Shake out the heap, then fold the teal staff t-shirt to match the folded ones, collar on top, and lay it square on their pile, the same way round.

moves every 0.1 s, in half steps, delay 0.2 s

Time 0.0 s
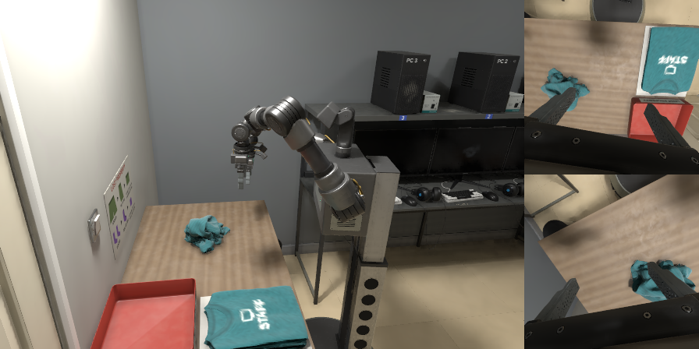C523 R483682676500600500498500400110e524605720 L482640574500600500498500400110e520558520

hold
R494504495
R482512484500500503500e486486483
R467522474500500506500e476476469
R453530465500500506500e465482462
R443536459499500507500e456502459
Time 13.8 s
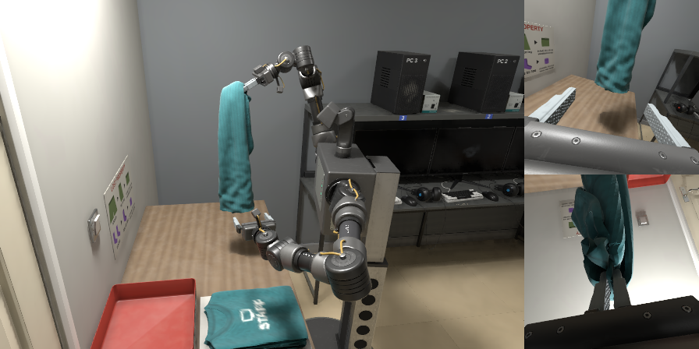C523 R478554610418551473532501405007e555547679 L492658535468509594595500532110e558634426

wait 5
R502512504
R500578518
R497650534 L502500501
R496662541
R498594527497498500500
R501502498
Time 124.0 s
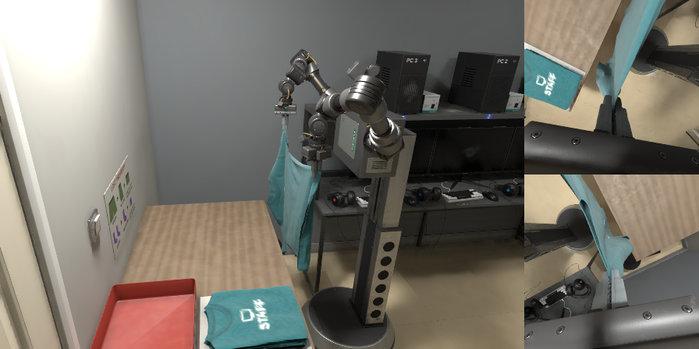C523 R530618697504600498401504512003e551536756 L557633576505600501591495542003e581541523

R528526508506504481500 L530502505505500476500
R524524505506504484500 L527502505504500480500
R520518504505504485500e489504491 L523502504503500484500e492502503
R515512505503504490500e494502495 L516502503502500486500e495500503
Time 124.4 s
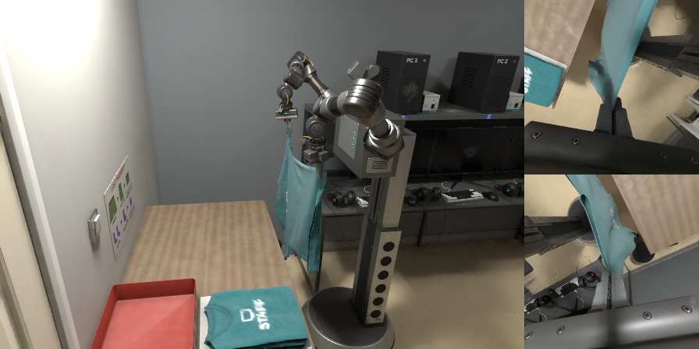C523 R536624698517599502403516515003e547538755 L563634577522598504588478542003e579543523

L510500501
hold
R502498501
hold
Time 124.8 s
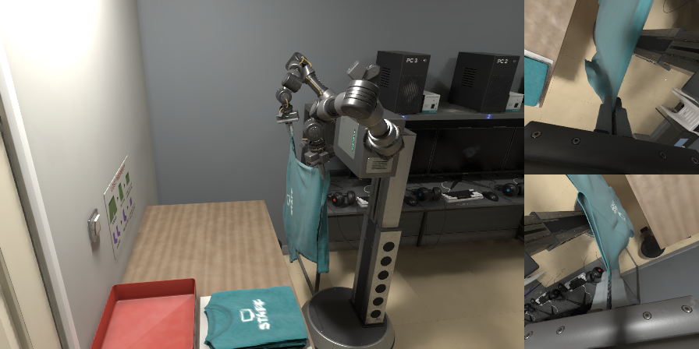C523 R539627699524597504404523518003e545540754 L567635578531595506586469541003e578544523

hold
hold
hold
hold
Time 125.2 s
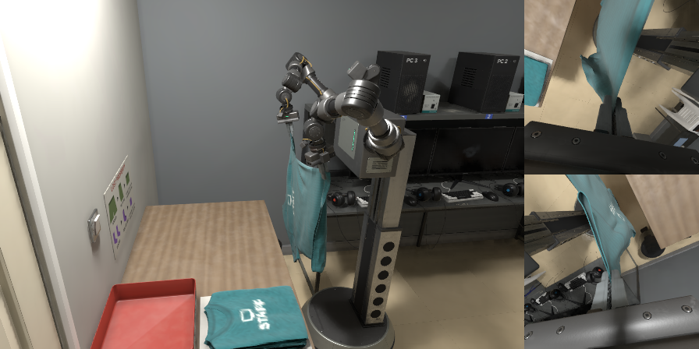C523 R539627699524597504404523518003e545539754 L567635578531595506586470541003e578544523

hold
hold
hold
hold
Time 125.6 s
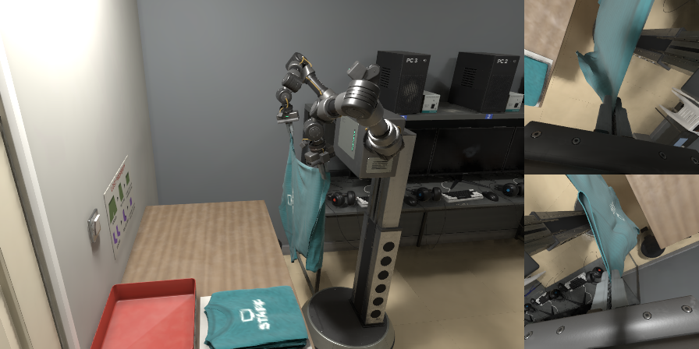C523 R539627699524597504404523518003e545539754 L567635578531595506586470541003e578544523

hold
hold
hold
hold
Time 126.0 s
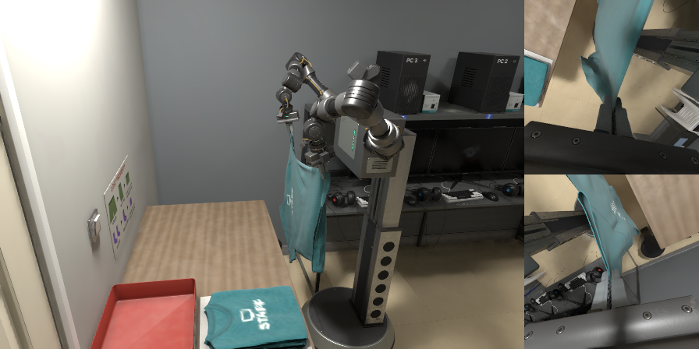C523 R539627699524597504404523518003e545539754 L567635578531595506586470541003e578544523

hold
hold
hold
hold
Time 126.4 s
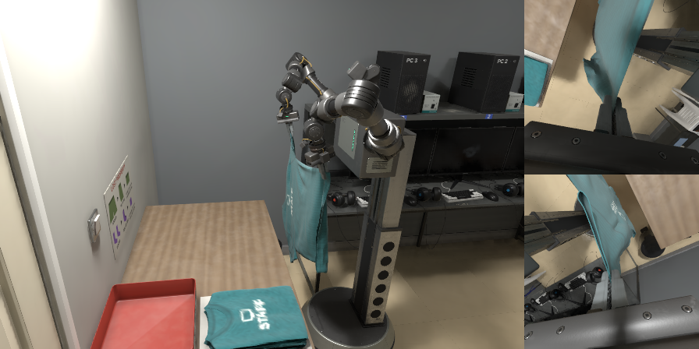C523 R539627699524597504404523518003e545539754 L567635578531595506586470541003e578544523

hold
hold
hold
hold
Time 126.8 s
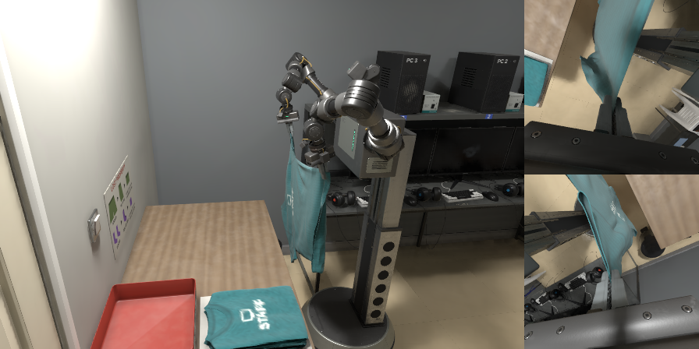C523 R539627699524597504404523518003e545539754 L567635578531595506586470541003e578544523

hold
R500502500 L500500500
R500508500e500508500 L500506500e500508500
R500518500e500518500 L500518500e500518500
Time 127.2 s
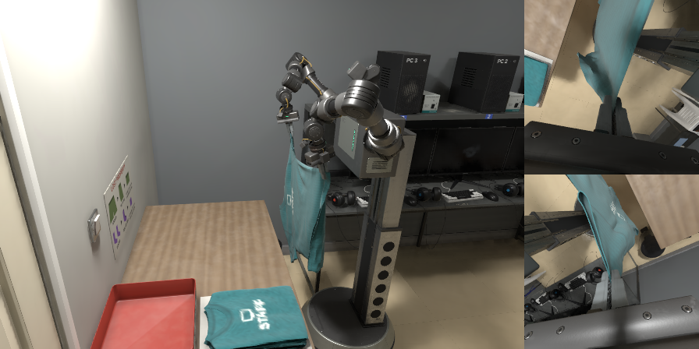C523 R539627699524597504404523518003e545539754 L567635578531595506586470541003e578544523

R500528500e500530500 L500528500e501530498
R500536500e500538500 L500538500e501538498
R500546500e497546500 L500546500e498546499
R500554500e494550500 L500554500e493552499
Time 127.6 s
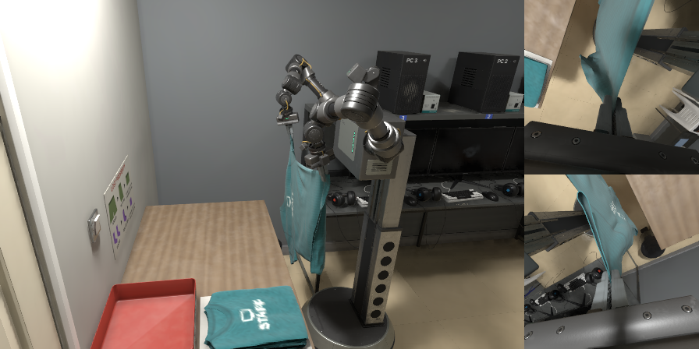C523 R539630699524597504404523518003e545543754 L567638578531595506586470541003e577547523

R500552500e496548499 L500550500e496550499
R500548500e500546500 L500548500e498546499
R501544498e500544500 L502544501e501544498
R503542500e500544500 L503544500e500544500
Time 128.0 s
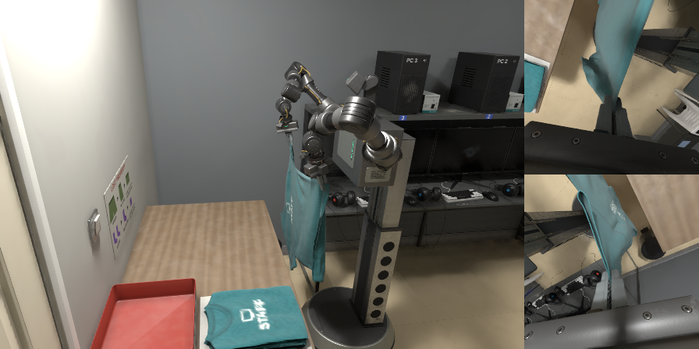C523 R539641699524597504404523518003e544553754 L567649578531595506586470541003e576557523

R502540501e502542501 L500540500e501542498
R500542500e502544501 L500542500e501544498
R500544500e500546500 L500544500e501546498
R500542500e500544500 L500544500e503544500
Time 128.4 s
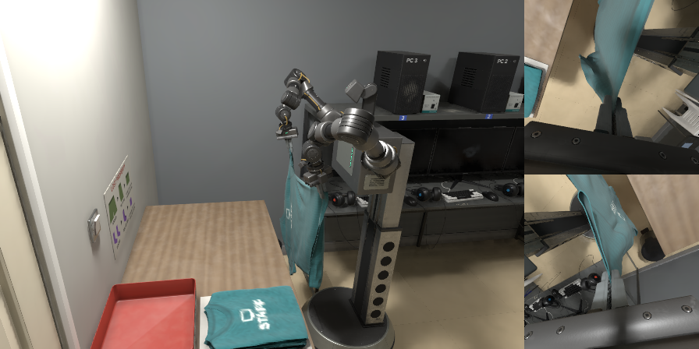C523 R539650699524597504404523518003e544562754 L567658578531595506586470541003e576566523

R500542500e502542501 L500542500e501542498
R500542500e500542500 L502542501e500542500
R502544501e500544500 L502544501e500544500
R500544500e500544500 L500544500e501544498
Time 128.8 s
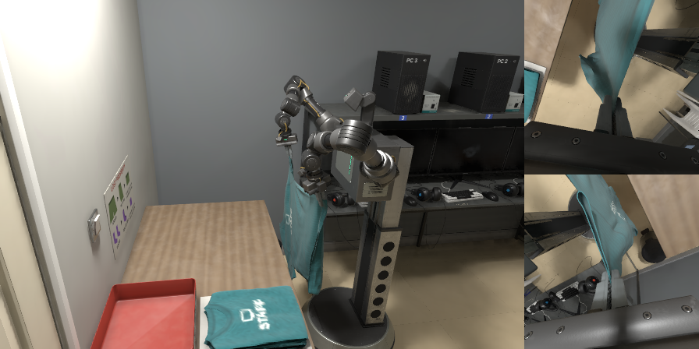C523 R539659699524597504404523518003e544571754 L567667578531595506586470541003e577576523

R500542500e502544501 L500542500e503544500
R500544500e500544500 L500544500e501546498
R500542500e500544500 L500544500e501544498
R500544500e500544500 L501544498e501544498
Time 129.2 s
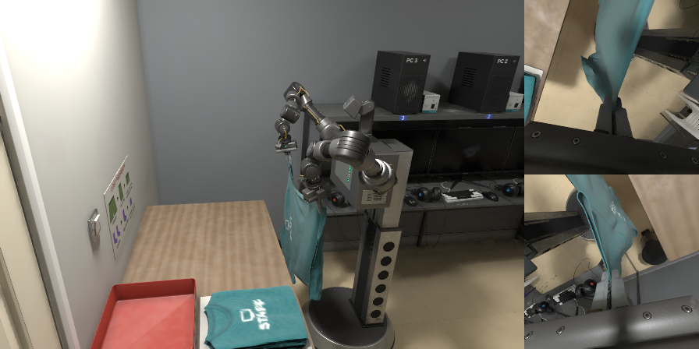C523 R539668699524597504404523518003e544580754 L567676578531595506586470541003e577585523

R500542500e500544500 L500542500e501542498
R502538501e503542500 L500538500e503542500
R503528500e507536501 L500528500e508534499
R501518498e506522500 L502518501e508522499
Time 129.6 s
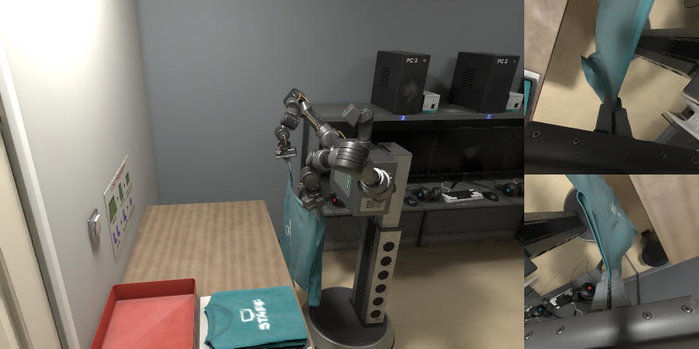C523 R539676699524597504404523518003e544589754 L567684578531595506586470541003e577594523

hold
hold
hold
hold
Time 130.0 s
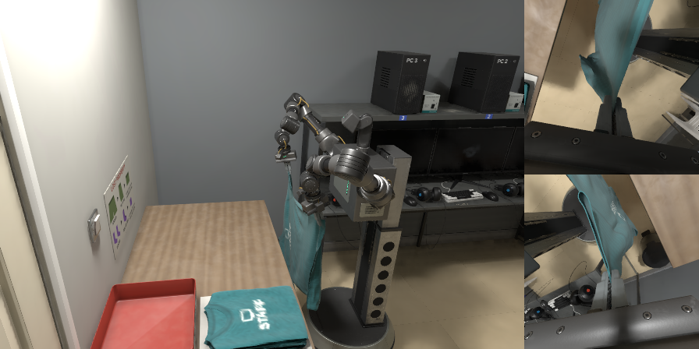C523 R539682699524597504404523518003e545594754 L567689578531595506586470541003e578599523

hold
hold
hold
R499510502500498500500 L497512500
R496524505 L494526500500502500500
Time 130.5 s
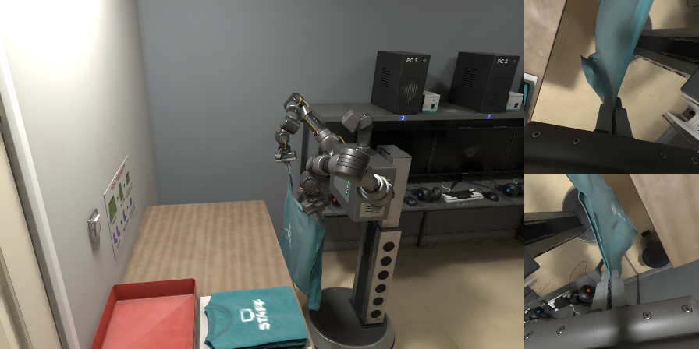C523 R539682699524597504404523518003e545594754 L567690578531595506586470541003e578599523

R490540505498496499500 L490542502503504500500
R485550505498496499500 L487552502503504500500
R480558504498494499500 L482560503502504501500
R478562504497494500500 L477564502502506501500
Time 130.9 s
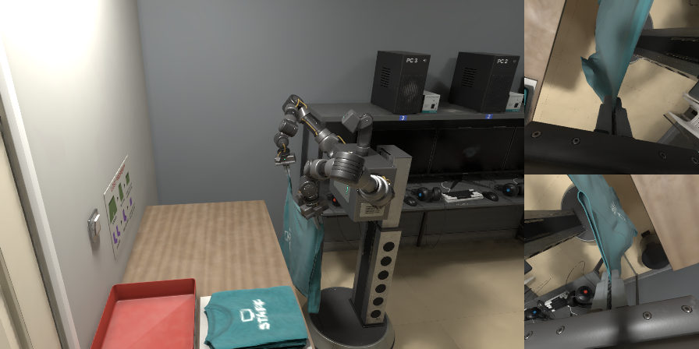C523 R538687700524597504404523516003e543597754 L566696578531595506587469540003e574602523

R475562505497494500500 L476564500502506501500e457538513
R472562502499494502500 L473562501502506501500
R469560499499494502500e464548490 L469558502502506501500
R467560498499494502500e465554491 L466556503503506503500
